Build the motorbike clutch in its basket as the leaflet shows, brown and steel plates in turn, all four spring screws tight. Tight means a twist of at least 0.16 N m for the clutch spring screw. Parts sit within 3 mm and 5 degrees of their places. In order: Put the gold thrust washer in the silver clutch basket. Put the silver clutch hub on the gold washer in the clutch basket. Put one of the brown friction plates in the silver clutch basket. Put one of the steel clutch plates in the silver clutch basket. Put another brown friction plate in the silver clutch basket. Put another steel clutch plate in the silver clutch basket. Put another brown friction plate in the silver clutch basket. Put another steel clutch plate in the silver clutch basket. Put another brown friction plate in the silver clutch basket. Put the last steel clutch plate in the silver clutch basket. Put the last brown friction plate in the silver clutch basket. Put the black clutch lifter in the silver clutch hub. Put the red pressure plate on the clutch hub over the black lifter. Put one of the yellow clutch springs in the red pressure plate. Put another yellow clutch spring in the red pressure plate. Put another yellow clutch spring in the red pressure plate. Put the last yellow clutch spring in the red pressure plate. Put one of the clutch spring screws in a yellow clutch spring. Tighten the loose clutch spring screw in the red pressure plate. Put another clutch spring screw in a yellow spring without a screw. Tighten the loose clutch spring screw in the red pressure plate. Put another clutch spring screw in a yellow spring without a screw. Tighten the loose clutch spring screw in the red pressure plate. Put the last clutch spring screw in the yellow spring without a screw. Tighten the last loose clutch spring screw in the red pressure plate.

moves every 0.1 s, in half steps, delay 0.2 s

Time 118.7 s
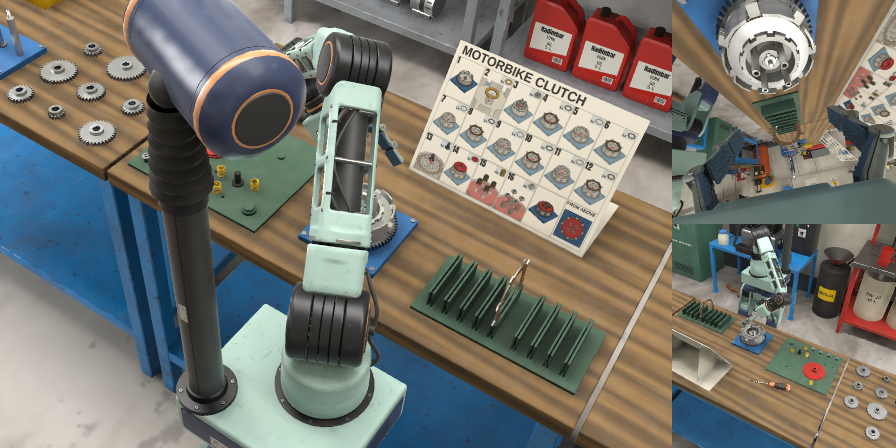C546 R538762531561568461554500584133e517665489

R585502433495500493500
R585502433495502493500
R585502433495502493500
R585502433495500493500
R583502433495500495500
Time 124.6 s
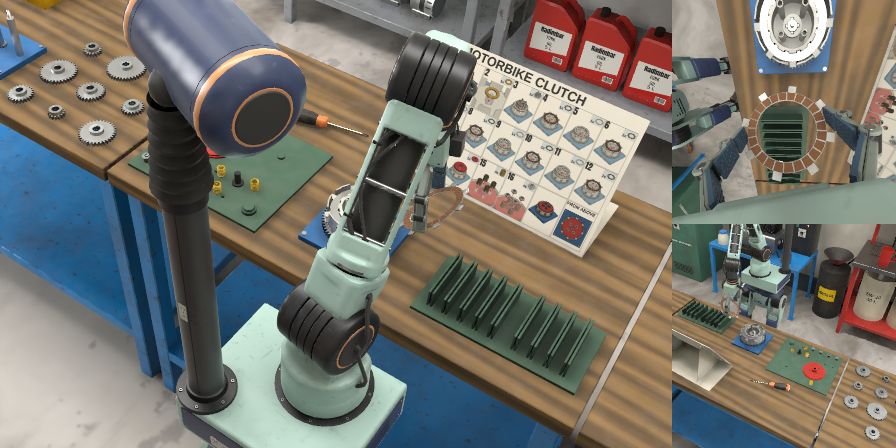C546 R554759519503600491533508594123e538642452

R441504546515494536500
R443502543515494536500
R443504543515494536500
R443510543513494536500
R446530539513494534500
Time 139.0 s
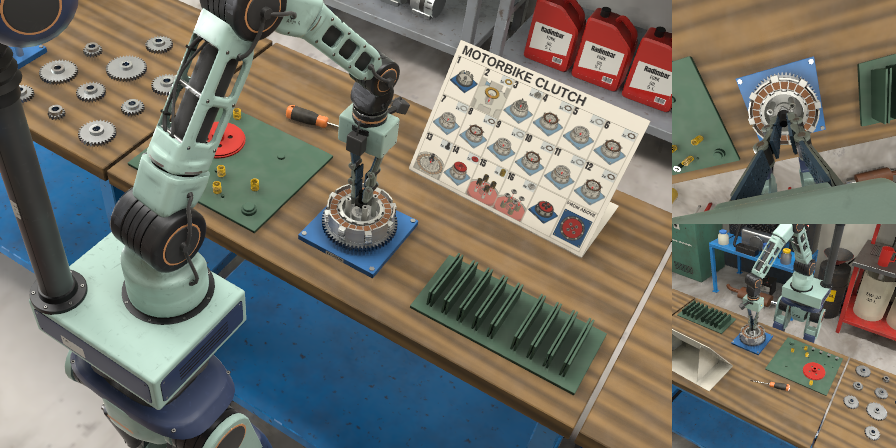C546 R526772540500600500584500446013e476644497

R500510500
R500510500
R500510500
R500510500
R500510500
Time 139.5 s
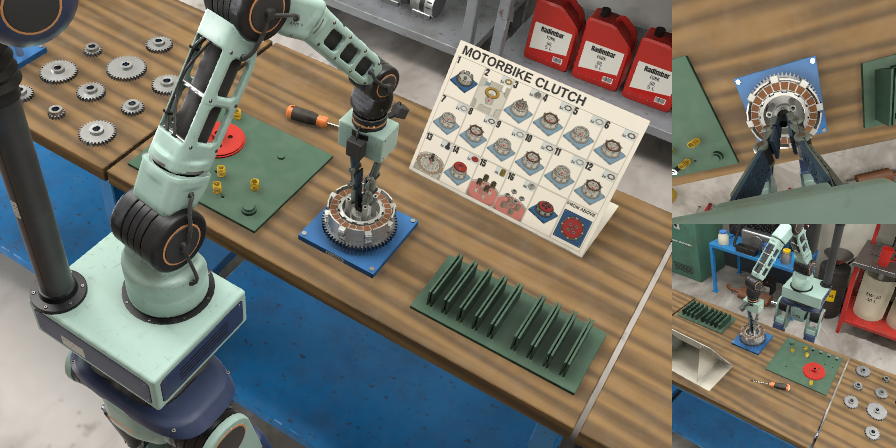C546 R526775540500600500584500446013e477646498

R500510500
R500508500
hold
hold
R500500500500500500515
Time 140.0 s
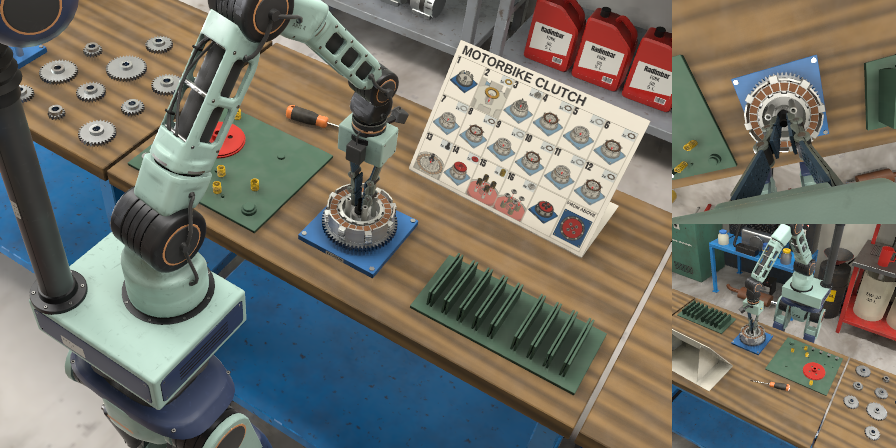C546 R526778540500600500584500446013e479647499

R500500500500500500507
hold
hold
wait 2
R498468500500500500522
R493440505
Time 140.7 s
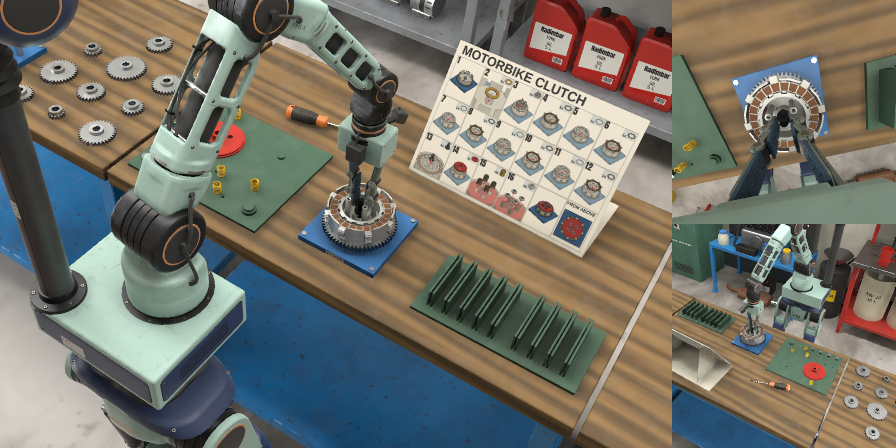C546 R526778540500600500584500446020e478646499

R470444524
R444466547
R426490563
R419506566
R415512569
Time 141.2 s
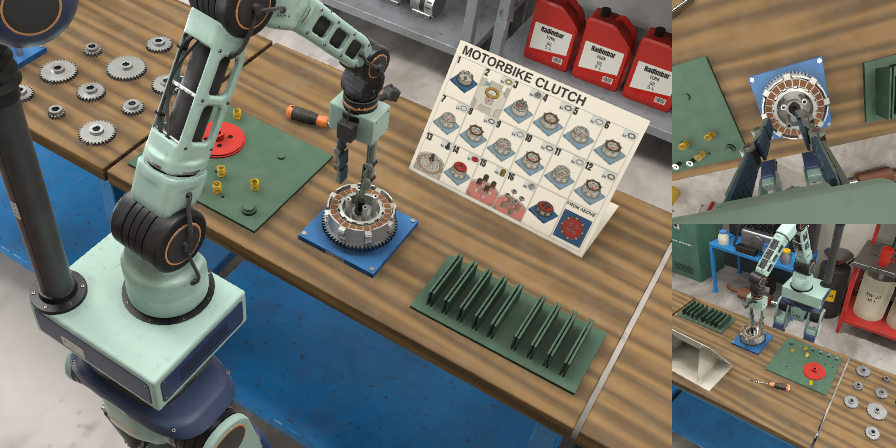C546 R519767546500600500584500446042e472642496

R417512567
R415514569
R415514569
R417512568
R417512567
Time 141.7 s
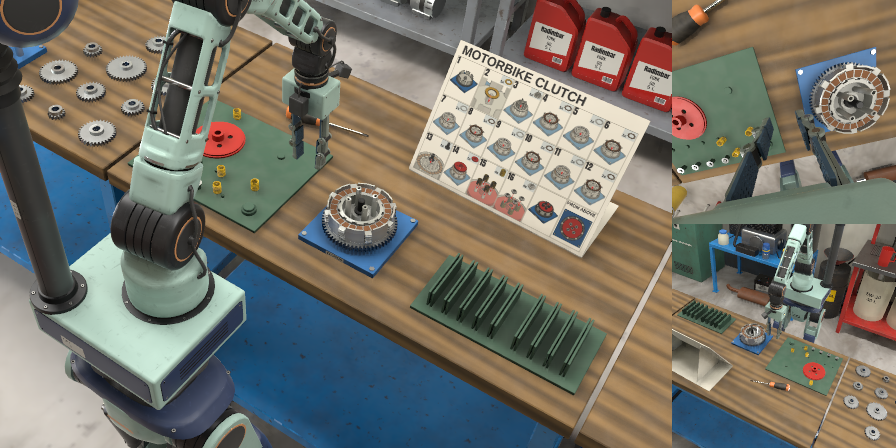C546 R494770566500600500584500446042e463645506

R419512566
R417512567
R415512567
R417512568
R417512568
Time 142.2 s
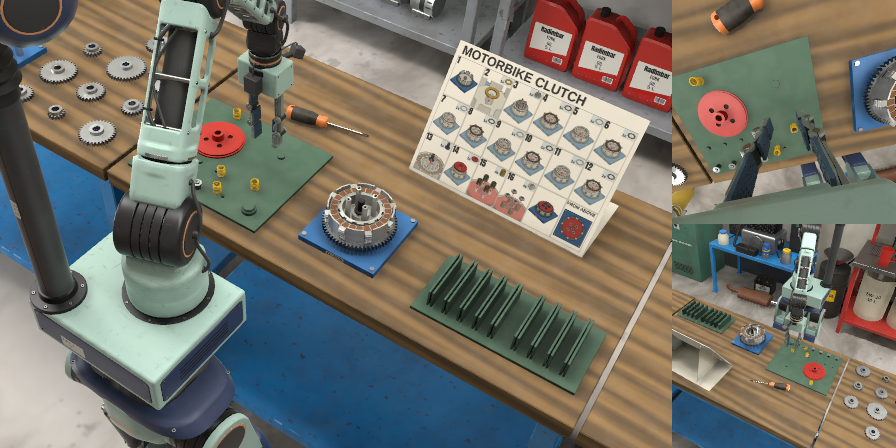C546 R474773583500600499584500446042e457650515

R417514568
R426524561
R438534550502500500500
R463540529
R486540511
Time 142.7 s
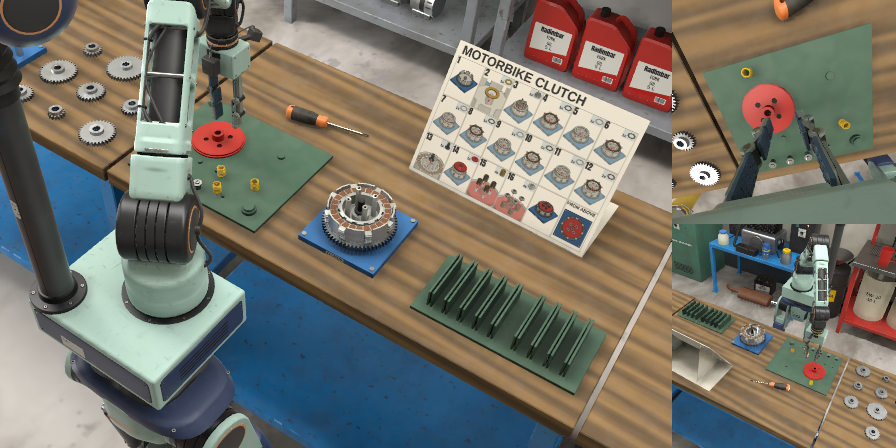C546 R451777601500600499584500446042e447660528

R500528502
R500514500
R500504500
hold
hold
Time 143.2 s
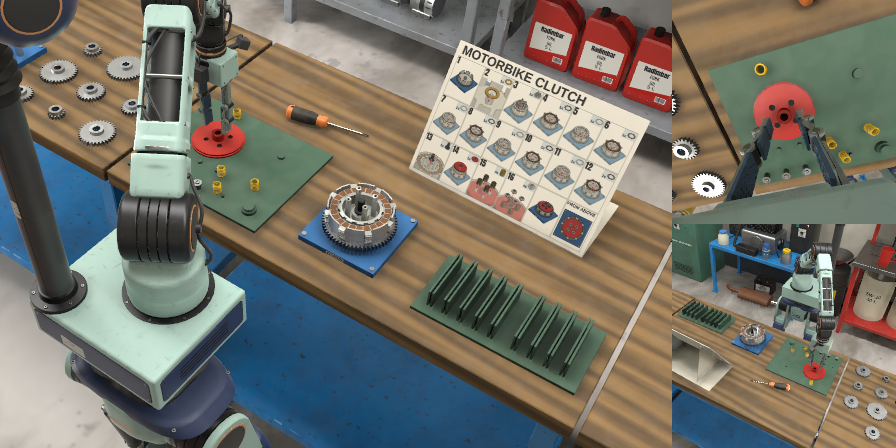C546 R446786605500600500584500446042e445666533

hold
R502512498
R502524498
R502532500
R500528500
R500518498
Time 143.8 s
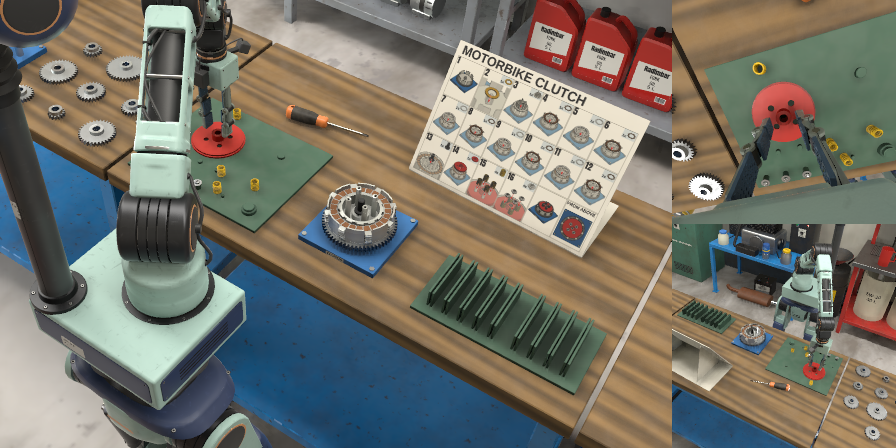C546 R446788605500600500584500446042e445667534

hold
R500500500
hold
R500500500500500500460
R500500500500500500460
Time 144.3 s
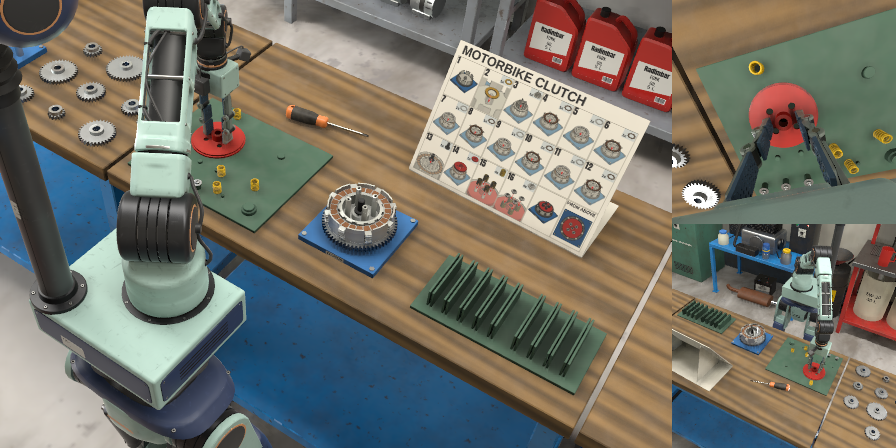C546 R446792605500600500584500446042e445669535

R500500500500500500461
hold
hold
hold
hold
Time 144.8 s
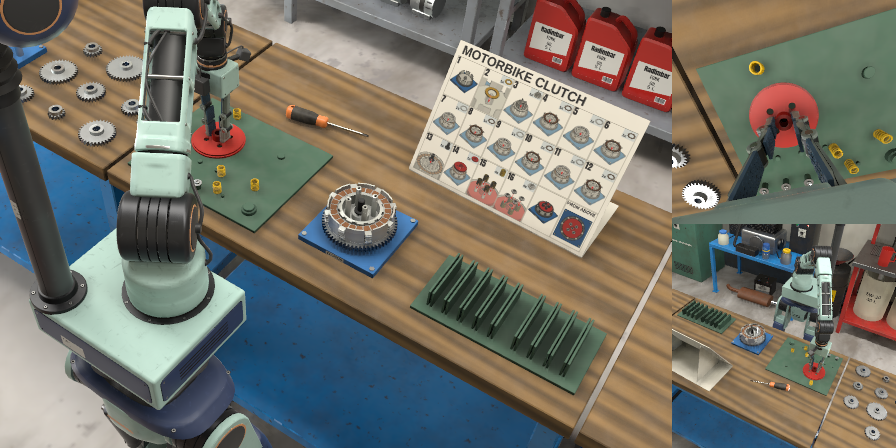C546 R446792605500600500584500446028e445669535

hold
R500470500
R502440498
R511422492
R525424481
R546442463
R565464447
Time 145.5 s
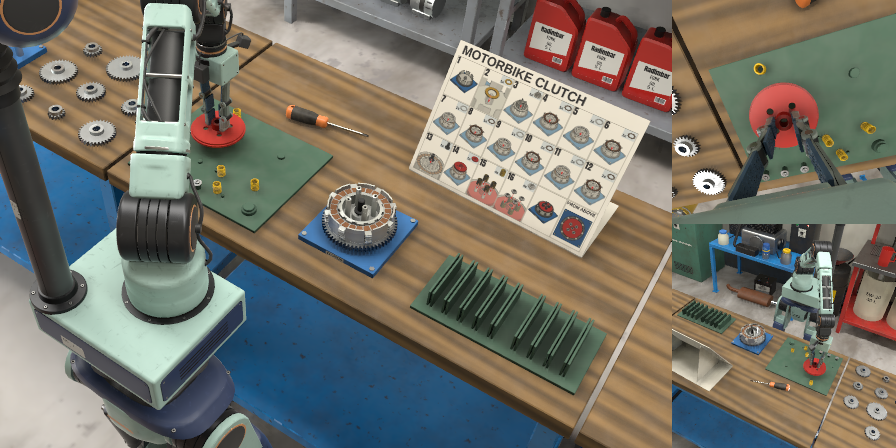C546 R447782604500600500584500446027e445663531

R576478439
R578482439
R576486439
R578486437
R578486437
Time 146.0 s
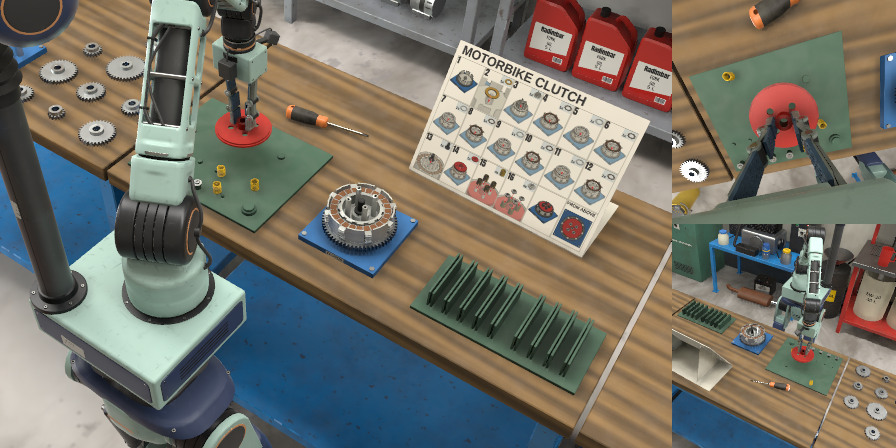C546 R465771590500600501584501446027e453652518

R578484437
R580484436
R580486436
R578486437
R576486439
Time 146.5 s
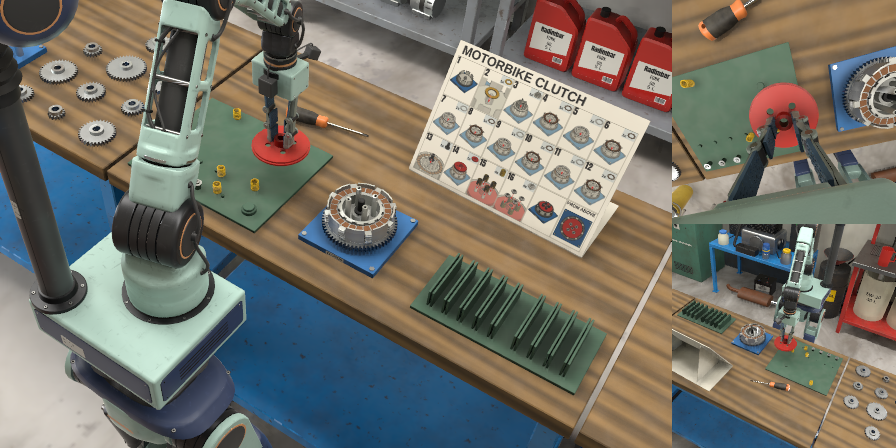C546 R486768573500600501584500446027e460645507

R578486437
R578486437
R578484437
R576486439
R572492442
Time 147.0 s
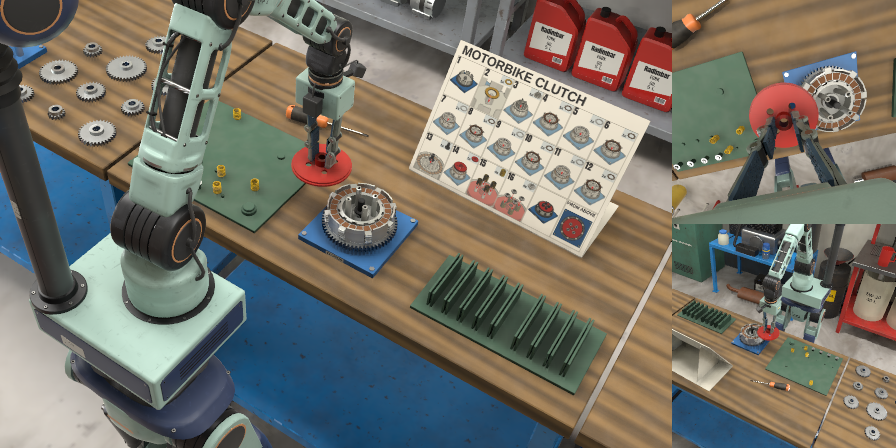C546 R508764555500600501584500446027e467642498

R567500447
R544514463
R519526484
R504524497
R500512500
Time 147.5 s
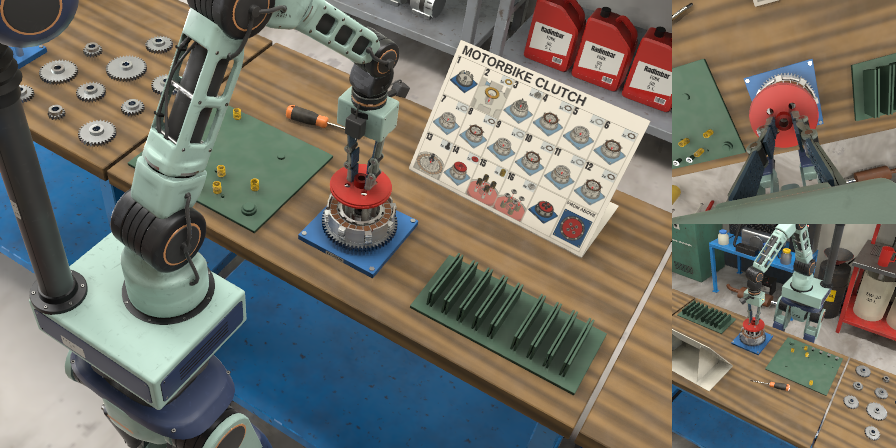C546 R526764541500600501584501446027e473642493

hold
hold
hold
R500502502
R500506500
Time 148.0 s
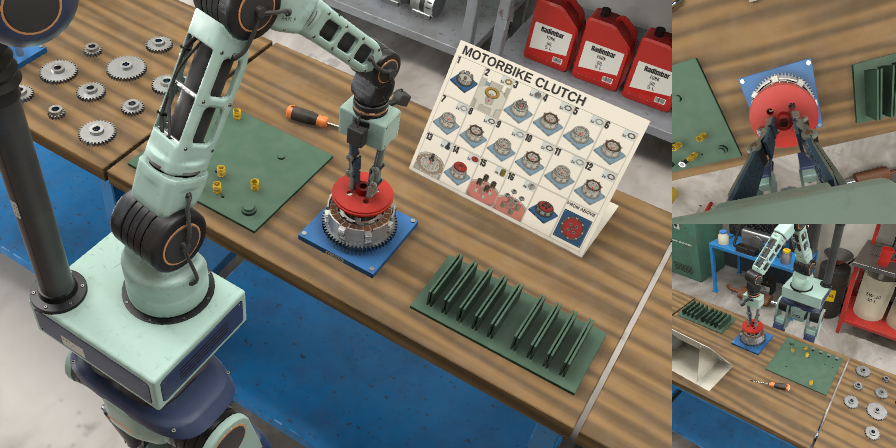C546 R526767540500600500584500446027e474643494

R500508500
R498508500500498500500
R498508500
R500510500
R500510500
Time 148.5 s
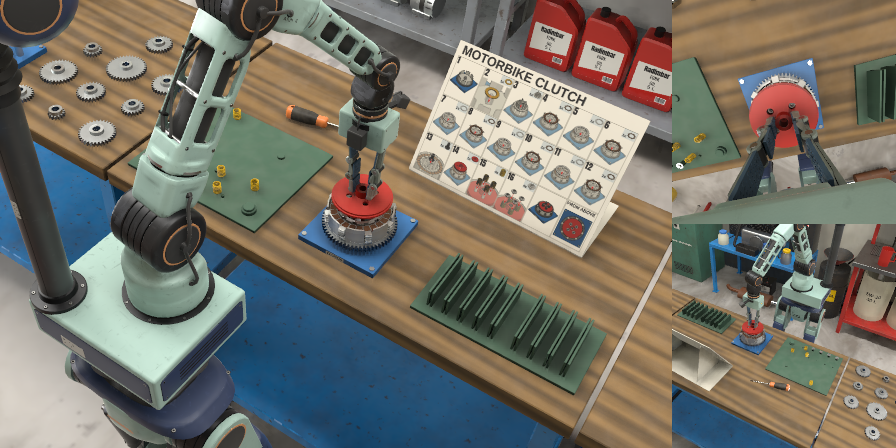C546 R526769540500600500585500447027e475643495

R500508500
R500508500
R500508500
R500510498
R500510498
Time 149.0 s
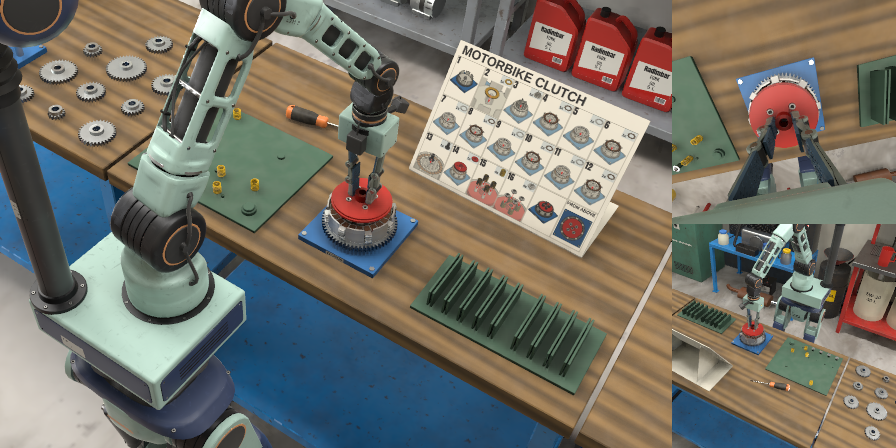C546 R526772540500600500585500447027e476644496

R500510500
R500508500
R500508500
R500508500
R500508500
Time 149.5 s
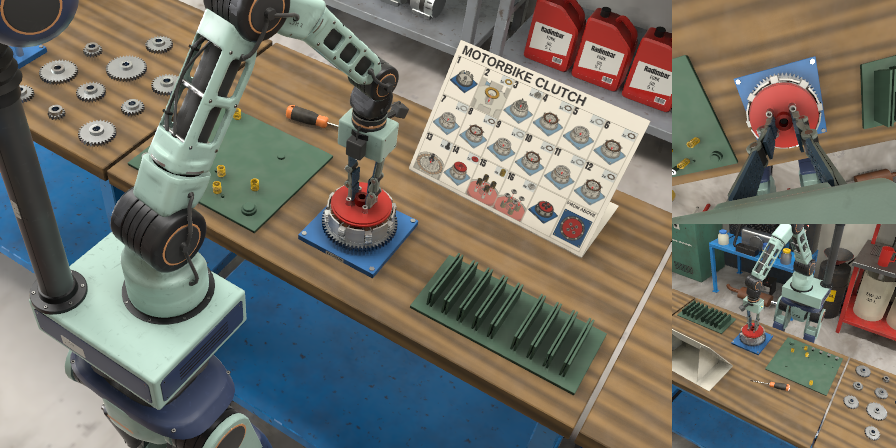C546 R526775540500600500585500447027e477645498

R500508500
R500508498
hold
R500500500
hold
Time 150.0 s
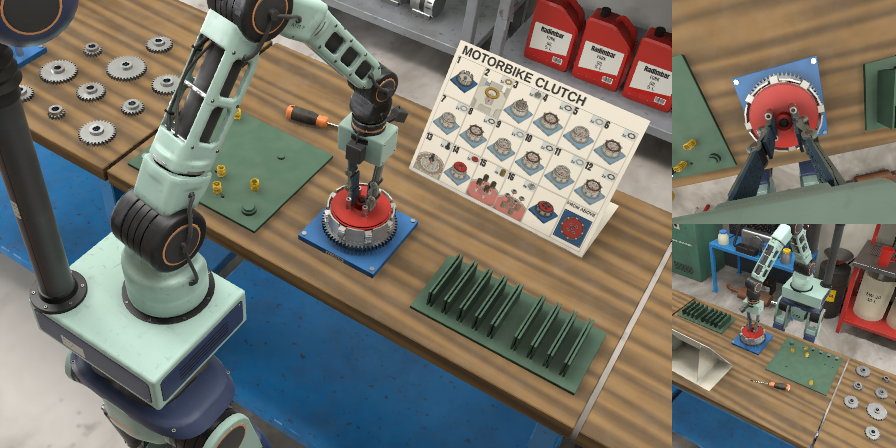C546 R526777540500600500585500447027e478646499

hold
R500502500500500500515
R500502500500500500506
hold
hold
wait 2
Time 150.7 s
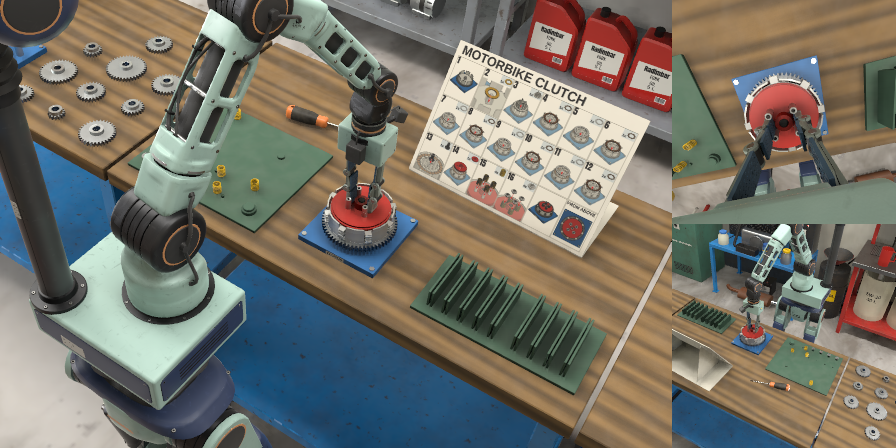C546 R526777540500600500585500447034e478646499

R500468500
R494442503
R466448515
R437472530
R416498542
R412512543
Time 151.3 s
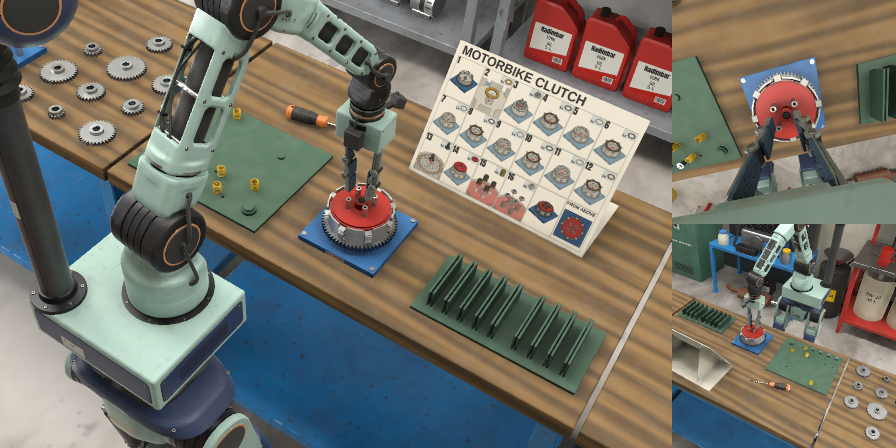C546 R521768543500600501584500446034e471642495

R410518543
R408518544
R408520542
R408520544500502502500
R408520544
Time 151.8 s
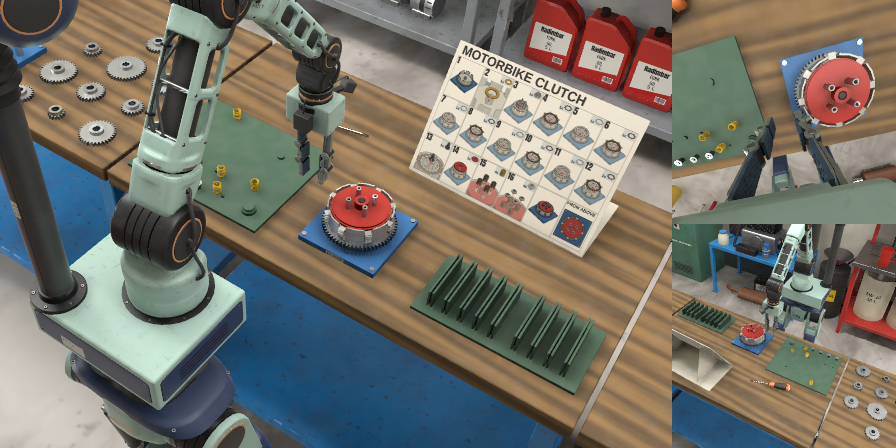C546 R499771553501600500585499447034e464641499

R410520543
R422528537
R438540530
R465542519
R485540507
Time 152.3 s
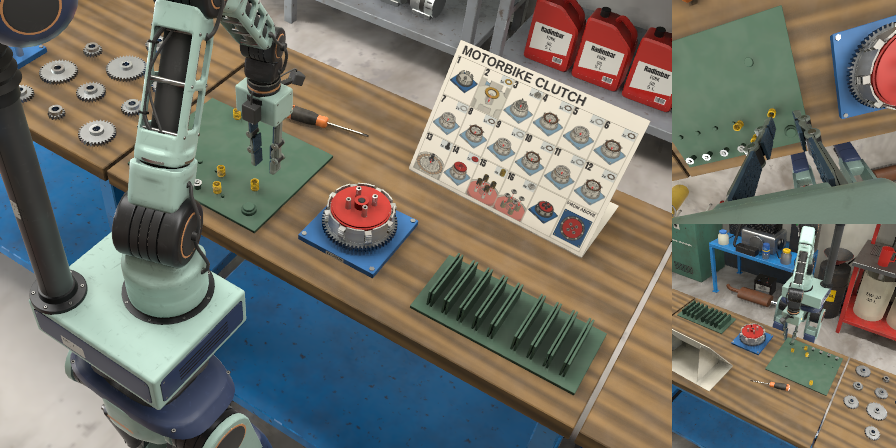C546 R473778565500600500584500446034e456645509

R498526500
R500512500
R500504500
hold
hold
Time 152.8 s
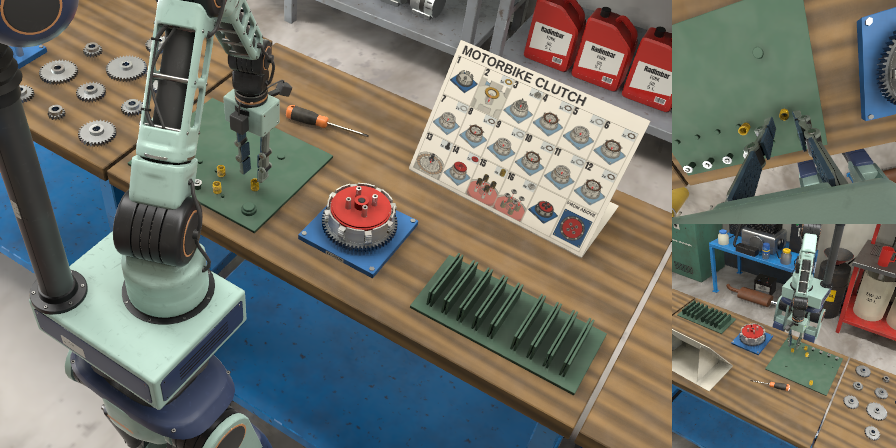C546 R470786567500600500584500446034e456648513

hold
R502510500
R502522500
R502528502
R500524502
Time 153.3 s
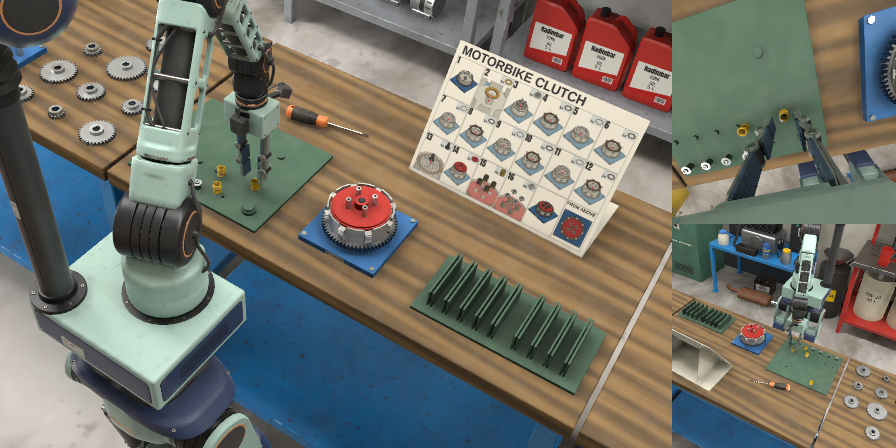C546 R470787567500600500584500446034e457649514

R500514500
hold
hold
hold
R500500500500500500479
hold
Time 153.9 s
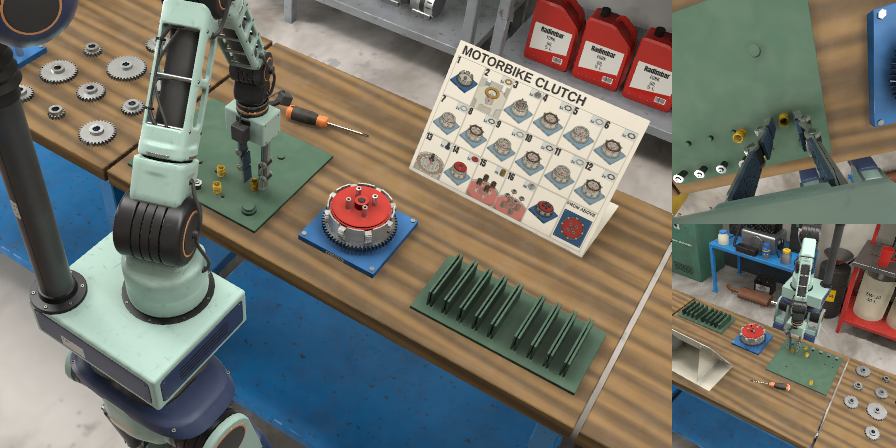C546 R470792567500600500584500446034e458651517

hold
hold
hold
hold
R500500500500500500493
R500500500500500500504
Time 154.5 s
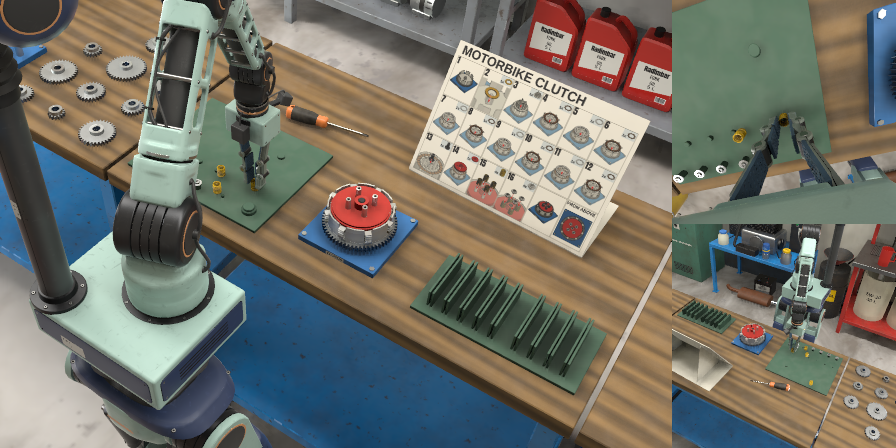C546 R470792567500600500584500446018e458651517

hold
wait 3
R500472500
R502442500
R511424496
R526426489
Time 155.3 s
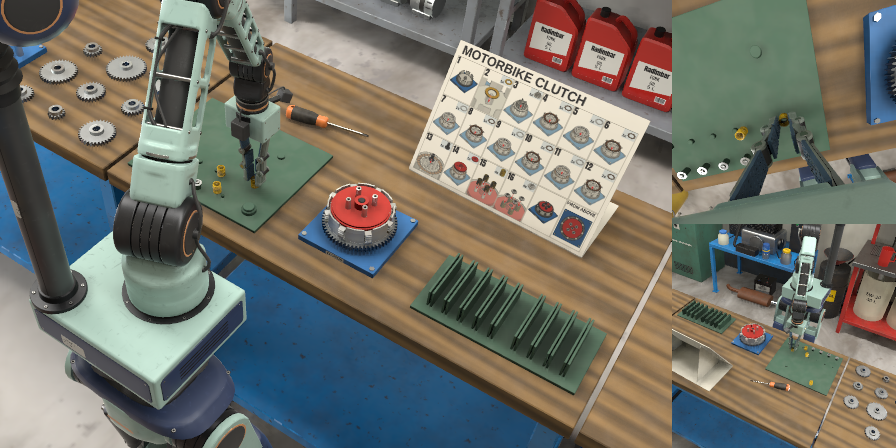C546 R470787568500600500584500446017e457650515

R551440480
R574458470
R585472466
R589480465
R591482463
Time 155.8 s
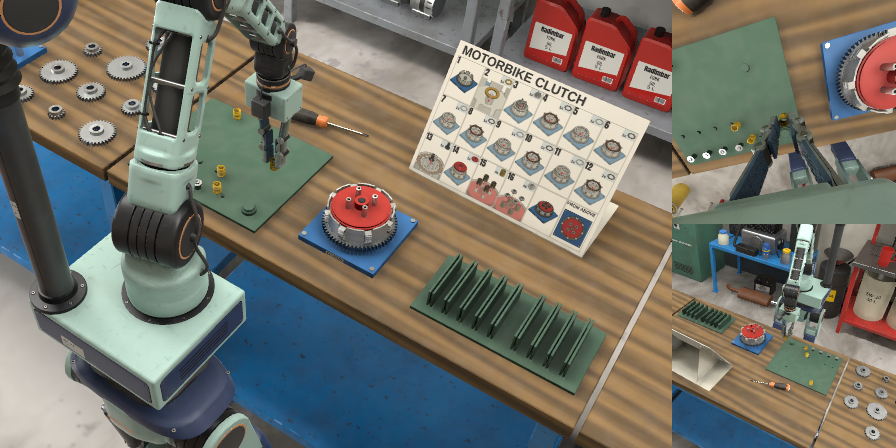C546 R484771562500600500584501446017e459642503

R591480463
R591480465500500498500
R589480465
R591480463e521504494
R589482463
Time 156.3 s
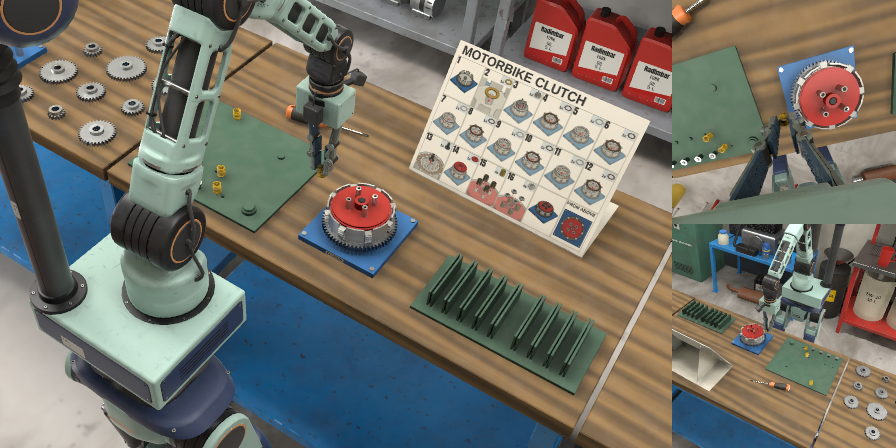C546 R511765551500600500584500446017e468641496

R587486465
R579492467
R553510478
R523526492
R506524499
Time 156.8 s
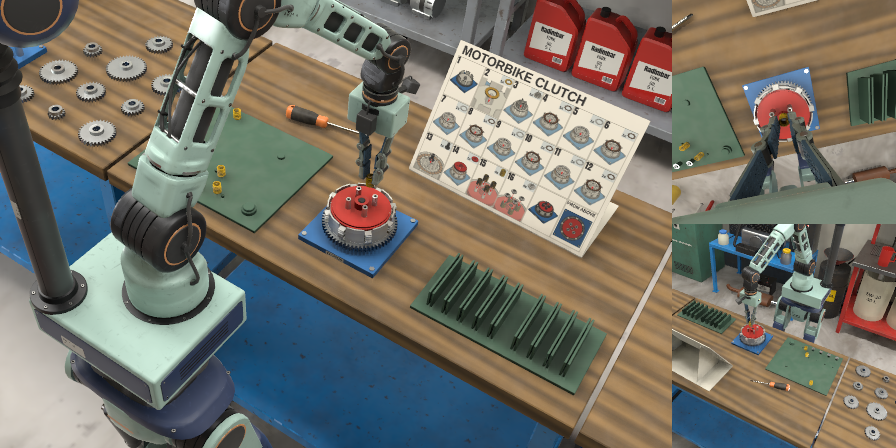C546 R531762542500600500584500446017e474643496

R500512500
hold
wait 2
R500502500
R500508500
R500512500
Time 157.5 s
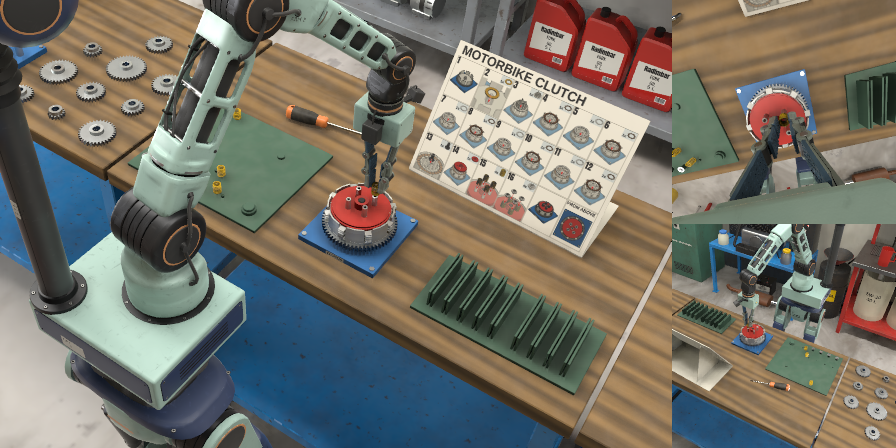C546 R533766542500600500584500446017e477645497

R500512500
R500510500
R500510500
R500512500
R500512500
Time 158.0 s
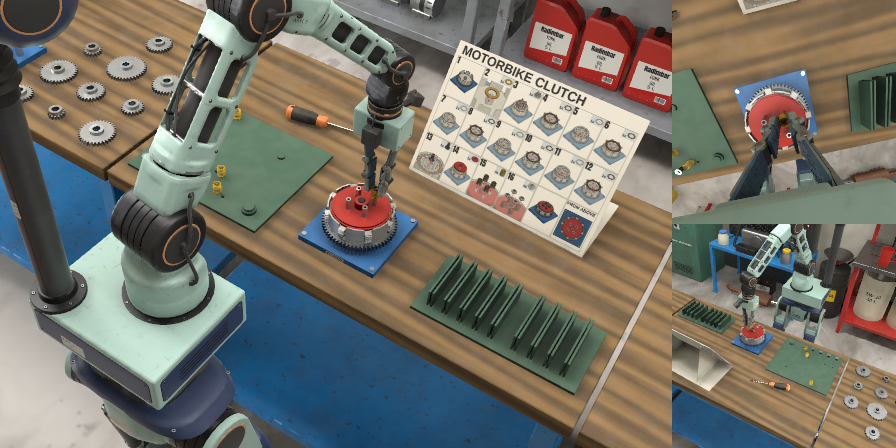C546 R533769542500600500584500446017e478646498

R500510500
R500510500
R500512500
R500512500
R500508500
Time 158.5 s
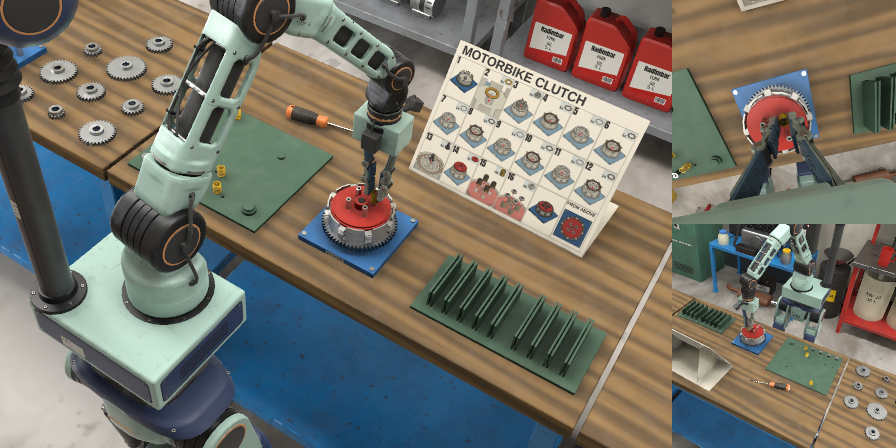C546 R533772542500600500584500446017e479647499

hold
hold
hold
R500500500500500500514
R500500500500500500508
hold
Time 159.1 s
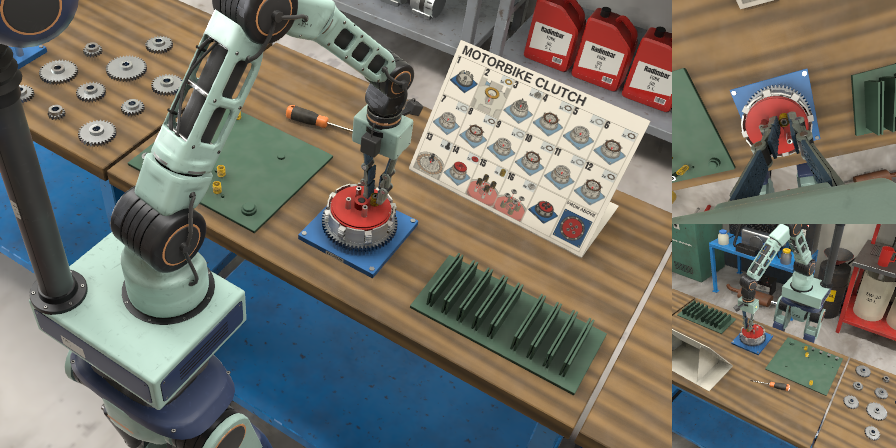C546 R533774542500600500584500446017e480648500

hold
hold
hold
R492474501500500500506
R480452504500502500500
R449462512500508500500
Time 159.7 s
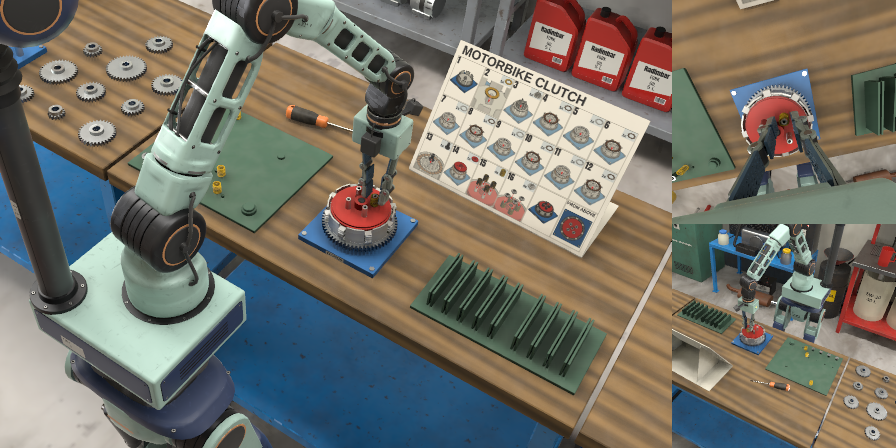C546 R533773542500600500584500446026e480648500

R421490521500514500500
R408508528498516500500
R407512526498518500500
R405512524500518500500
R405514524500518502500
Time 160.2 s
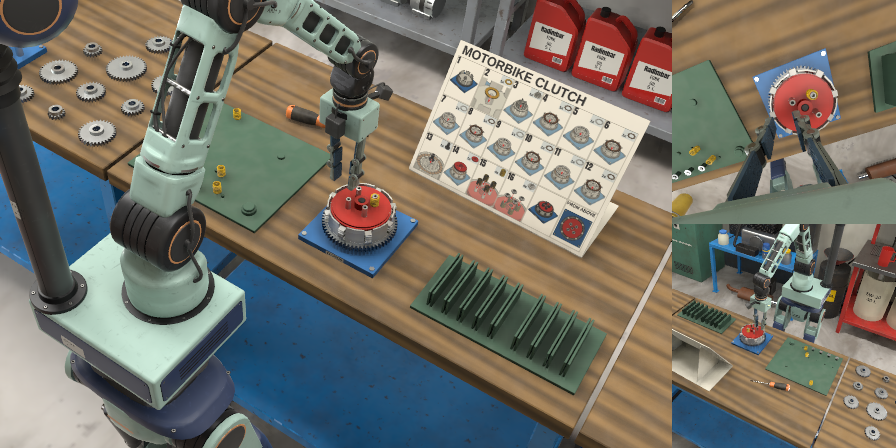C546 R512768548501600500577499436032e467642497

R403514526500518502500
R407514526500518502500
R405512524500518502500
R405512524500518500500
R407514526500518500500
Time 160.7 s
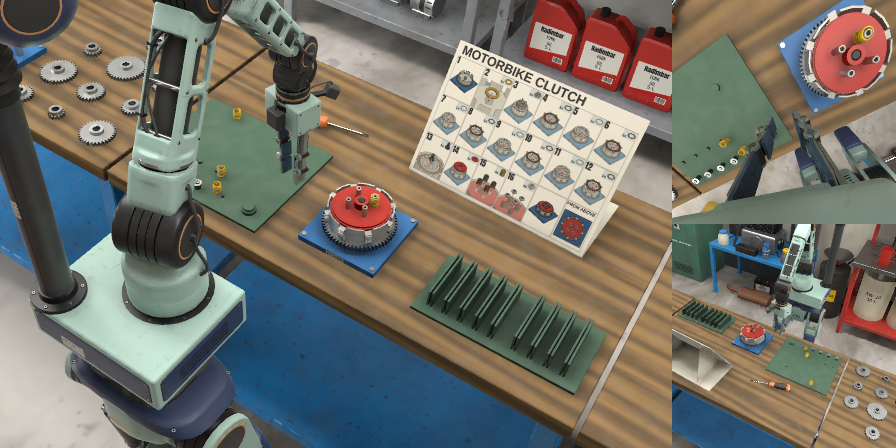C546 R488772554500600500566500425032e459640499

R405514526500518502500
R407514526500518502500
R411516523500516500500
R421524521502514500500
R436534518502512502500
